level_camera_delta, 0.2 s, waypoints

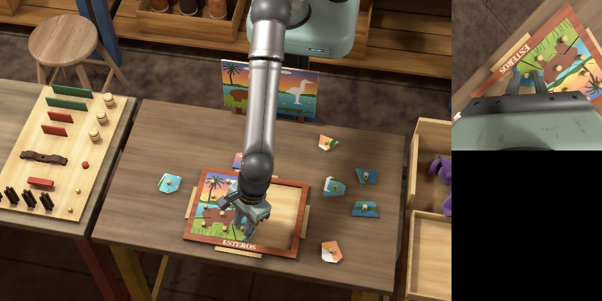R -28 1444 788, -18 97 -15, -65 0 76, 28. Base. Camera 1480, -4 81 58, 100 5 0

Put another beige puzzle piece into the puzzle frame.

R500483505501500499500 B500500500
